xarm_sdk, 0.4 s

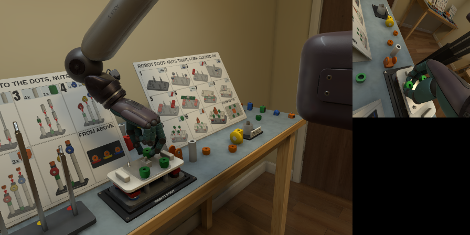R 494 108 78, 1 1 -100, -73 -68 -1, 14, tips 17 32 124, 24 61 124, 7 61 125, -10 40 60, -21 40 54. Base. Camera 51 398 329, 71 -63 -31, -68 -73 -6
arm.set_servo_cartesian([494.2, 108.5, 77.7, -179.5, 0.1, -47.2])
arm.set_gripper_position(124)
arm.move_thumb(16.9, 32.4, 124.3)
arm.move_index(23.6, 61.4, 124.5)
arm.move_middle(6.9, 61.5, 124.9)
arm.move_ring(-9.9, 40.0, 60.3)
arm.move_little(-21.0, 40.0, 54.3)
base.move(0.0, 0.0, 0.0)

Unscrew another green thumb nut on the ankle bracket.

arm.set_servo_cartesian([492.4, 107.2, 78.0, -180.1, -0.2, 11.1])
arm.set_gripper_position(0)
arm.move_thumb(14.8, 48.1, 118.8)
arm.move_index(22.5, 56.9, 123.2)
arm.move_middle(5.9, 53.0, 121.9)
arm.move_ring(-9.9, 40.5, 57.6)
arm.move_little(-21.3, 41.1, 51.2)
base.move(0.1, -0.1, 0.0)
